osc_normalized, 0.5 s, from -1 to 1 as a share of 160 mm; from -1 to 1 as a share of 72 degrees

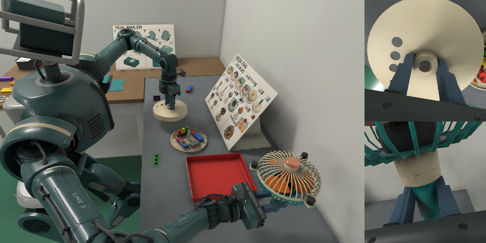R 642 -280 127, 99 13 1, 13 -99 -1, 29. L 368 271 99, 0 0 -100, 46 -89 0, 33. Base. Camera 332 -642 673, 8 80 -59, 100 -10 1

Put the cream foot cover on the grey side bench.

[0.000, 0.000, 0.000, 0.000, 0.000, 0.000, 1.00, -0.014, 0.036, -0.331, 0.000, 0.000, 0.000, 1.00, 0.000, 0.000, 0.000]
